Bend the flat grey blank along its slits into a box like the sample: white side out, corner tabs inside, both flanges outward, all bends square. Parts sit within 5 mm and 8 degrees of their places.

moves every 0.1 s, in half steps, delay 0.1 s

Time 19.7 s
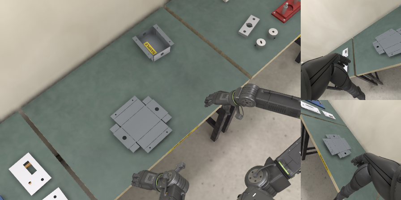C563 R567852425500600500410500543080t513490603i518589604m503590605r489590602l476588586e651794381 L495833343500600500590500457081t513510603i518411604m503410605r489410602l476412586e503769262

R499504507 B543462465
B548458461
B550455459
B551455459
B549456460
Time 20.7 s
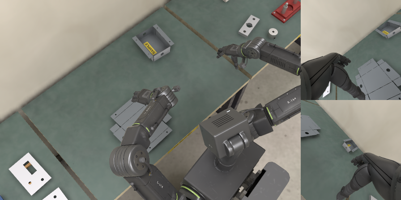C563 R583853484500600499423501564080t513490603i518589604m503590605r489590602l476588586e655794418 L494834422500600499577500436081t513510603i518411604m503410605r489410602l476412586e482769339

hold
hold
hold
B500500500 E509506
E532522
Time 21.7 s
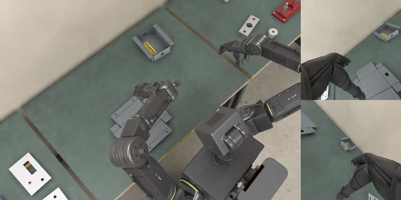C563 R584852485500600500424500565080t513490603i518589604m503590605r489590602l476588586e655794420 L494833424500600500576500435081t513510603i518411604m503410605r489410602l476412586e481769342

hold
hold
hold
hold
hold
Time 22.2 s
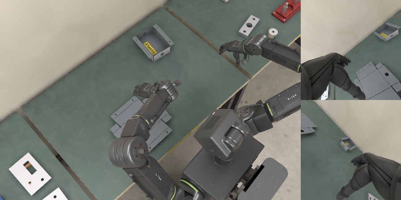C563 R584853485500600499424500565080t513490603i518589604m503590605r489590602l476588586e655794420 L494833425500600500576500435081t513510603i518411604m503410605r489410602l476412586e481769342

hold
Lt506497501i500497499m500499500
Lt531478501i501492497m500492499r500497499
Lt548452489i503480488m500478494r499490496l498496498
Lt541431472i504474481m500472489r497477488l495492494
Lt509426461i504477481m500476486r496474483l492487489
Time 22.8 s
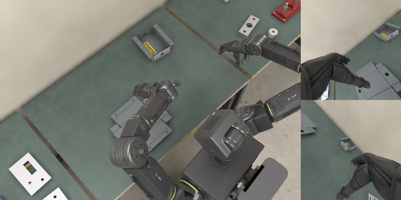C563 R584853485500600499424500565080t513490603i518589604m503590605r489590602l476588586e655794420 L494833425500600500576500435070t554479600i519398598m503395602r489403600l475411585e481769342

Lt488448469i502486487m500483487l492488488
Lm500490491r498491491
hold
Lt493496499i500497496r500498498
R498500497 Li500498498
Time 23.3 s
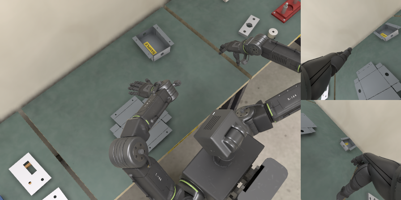C563 R584853485500600499424500565080t513490603i518589604m503590605r489590602l476588586e655794420 L494833425500600500576500435026t550415564i522381583m503372586r485379582l467399575e481769342

R493504498498496501500
R480514498497492502500e500522526 Lt499499499
R463526498494486505500e501540544 Li500498498
R445540497492480506500e496554564 Lt501500499
R425550495489474506500e488568583
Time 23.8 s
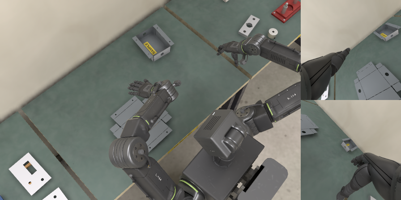C563 R581855485498600497421500561080t513490603i518589604m503590605r489590602l476588586e655799426 L494833425500600500576500435025t547413563i522379581m503372586r485378582l467399574e481769342

R405558488488466507500e476582597 Lt499500500
R383562479488460507500e459594610 Lt499500500
R361564468489454509500e441604617
R346562455491448507500e421608620
R331554439493444508500e394608618
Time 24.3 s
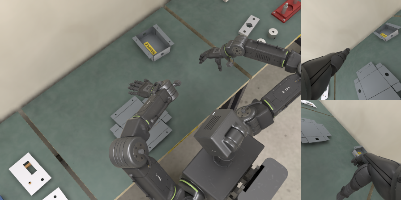C563 R558868482496599487407501538080t513490603i518589604m503590605r489590602l476588586e646819448 L494833425500600500576500435025t546413562i522379581m503372586r485378582l467399574e481769342

R320546422495440506500e372604612
R315536405499438506500e349596599
R316526390502436506500e337582583 Ll500498498
R323516376508436507500e325566565
R337506368512438506500e323552546 Ll500498498
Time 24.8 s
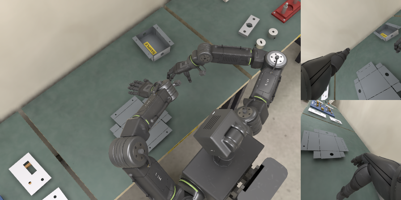C563 R522877464499599483400498495080t513490603i518589604m503590605r489590602l476588586e615838468 L494834425500600500576500435025t546413562i522379581m503372586r485378582l467398573e481769342

R355498365515442506500e327536528 Ll499498498
R375492364516446505500 Ll499498498
R395490371516452505500
R415488384515458503500
R434488402514466505500 Ll500501501
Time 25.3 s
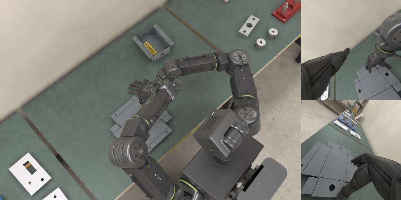C563 R494877438502600493410499456080t513490603i518589604m503590605r489590602l476588586e582843471 L494833425500600500576500435025t546413562i522379581m503372586r485378582l466395570e482769342

R453490423511474504500
R470492448508484504500
R486496468
hold
hold
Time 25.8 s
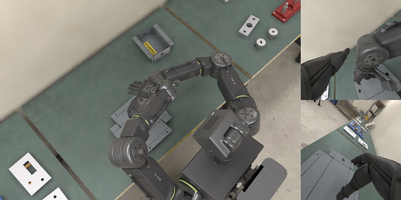C563 R485876425500600500418500443080t513490603i518589604m503590605r489590602l476588586e570843469 L494833425500600500576500435025t546413562i522379581m503372586r485378582l466397571e482769342

R502498499
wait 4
R500498497
hold
hold
R502506496t500504501i500496501m500496500r500496500l500497502 L482524476502514503500
R503514498500498500500i500495501m500495500r500495500 L460548455506530505500
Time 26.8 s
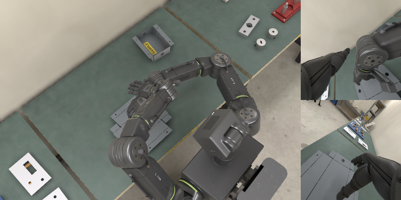C563 R485875425500600500418500443080t513490603i518589604m503589605r489590602l476588586e571844469 L494834425500600500576500435025t546413562i522379581m503372586r485378582l466397571e481769342

R502520496i500494501m500495500r500495500l500497502 L443568436509542508500
R499522496t500505500i500496500m500495500r500495500l500496502 L438576429512546509500
R499522496t500506501i500498500m500499500 L438576429510546510500e423550413
R502520499t500517502i500493501m500496500 L441578430509548508500e426560411
R503520500t500504500i500498500m500499500 L442576431509546508500e427574402
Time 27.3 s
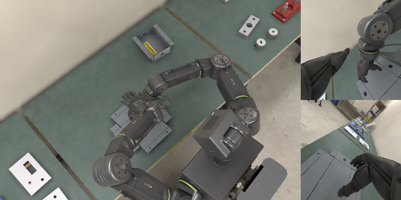C563 R485880425500600500418500442071t513498605i518581605m503583605r490582602l476582589e571846468 L482848413495600507554509416025t546413562i522379581m503372586r485378582l466397571e465777325

R502520499t500510500i500495500m500496500 L443576430509548508500e420604390
R502520499t500492499i500503499m500499500 L442576431509546508500e422634383
R500518497 L439578431509546508500e437648377
R500518497t500492499m500501500 L437578432512546509500e462648373
R502518499 L439578431512546509500e487632376
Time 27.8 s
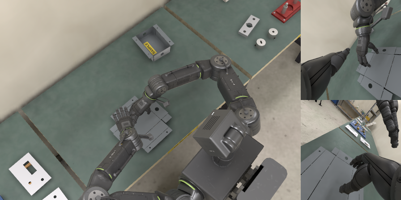C563 R485884425500600500418500442068t513499605i518580605m503580605r490581602l476582589e572848468 L470863399493598516521517404025t546413562i522379581m503372586r485378582l466397571e451803300

R503518500 L439578431510546510500e506612387
R503516500 L439576431510546510500e518588403
R503516500 L440574435510544510500e522574424
R502516499 L439572438510542510500e522564440
R502516499 L441576440510542510500e519564453
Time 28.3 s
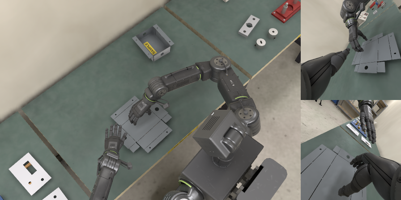C563 R486888425500600500418500442070t513498604i518580605m503581605r490581602l476582589e572850468 L457880386494597526488525404025t546413562i522379581m503372586r485378582l466397571e454823280

R502516499 L442582441510542510500e515556471
R503518500 L456594453509534508500
R503518500 L472602471506522505500
L490582487
R503506500 L499548496
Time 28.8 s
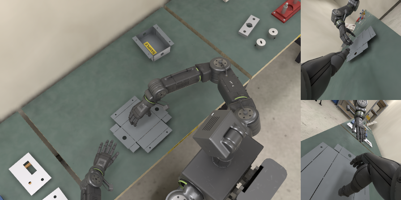C563 R485891425500600500418500442070t513498604i518580605m503581605r490581602l476582589e572851467 L447898376497595532465529411025t546413562i522379581m503372586r485378582l466397571e455833277

hold
hold
hold
hold
hold
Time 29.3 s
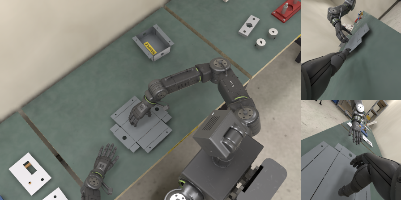C563 R485892425500600500418500442070t513498604i518580605m503581605r490581602l476582589e572851467 L447902376496595532464529411025t546413562i522379581m503372586r485378582l466397571e455834278

hold
R503498500 L504498502
R504498502 L504496502
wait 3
R502500499
R503514500
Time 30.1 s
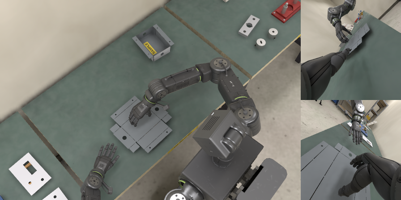C563 R486892425500600500418500442070t513498604i518580605m503581605r490581602l476582589e573851467 L448902376496595532464529411025t546413562i522379581m503372586r485378582l466397571e455834278

R503534500
R504550502
R504554502
R502542503
hold
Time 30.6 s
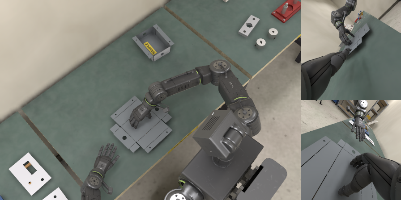C563 R485899426499600500418499442070t513497604i518580605m504580604r490581602l476582589e573855466 L448902376496595532464529411025t546413562i522379581m503372586r485378582l466397571e455834278

hold
Rm500502501
hold
Rm500502502
R505524504t500502500i500501500m499503502
R505526504
R505528504
R505530504t500502501
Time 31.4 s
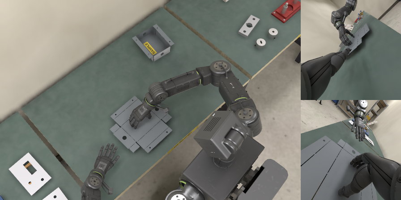C563 R485899425499600500418499442071t512497604i518581605m503579604r490581602l476582589e573855466 L448902376496594533464529412025t546413562i522379581m503372586r485378582l466397571e455834278

Rm499504502
Rt501503501
Rm499505503
hold
Rt501503501
hold
Rm499505502 L500502503
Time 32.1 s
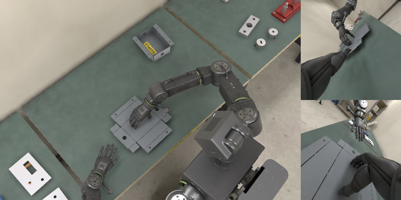C563 R486899425498600500418499442070t512498605i518581605m503580605r490581602l476582589e573855466 L448902376496594533464529412025t546413562i522379581m503372586r485378582l466397571e455834278

Rm499506502 L503520508
L509544515
L514562522
Rt501503500 L518570524
Rm499507502 L522556526
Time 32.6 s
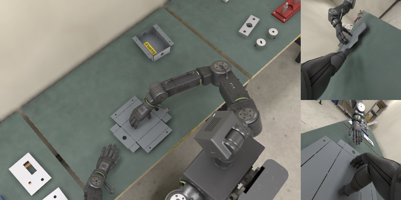C563 R486898426498600500418499442070t512498605i518581605m503580605r490581602l476582589e573855466 L450910378497595532464529412025t546413562i522379581m503372586r485378582l466397571e453838282

L525534529
R504532502 L529514531
L529504531
L522496526
L513490517502502499500
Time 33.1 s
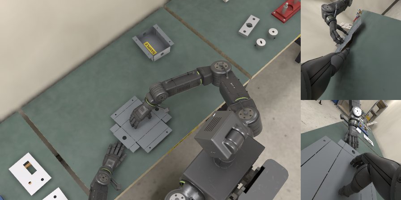C563 R486899426498600500418498442070t512498604i518581605m503580605r490581602l476582589e573855466 L456914384496594533464529411025t546413562i522379581m503372586r485378582l466397571e451840288

L509482511506502495500
Rt502502500m499507501 L507478509510502490500
Rt502503501 L510474513513500485500i501500499m501497497
Rt502503501m499508501 L512472516517500482500
L517472522519500483500m502494493
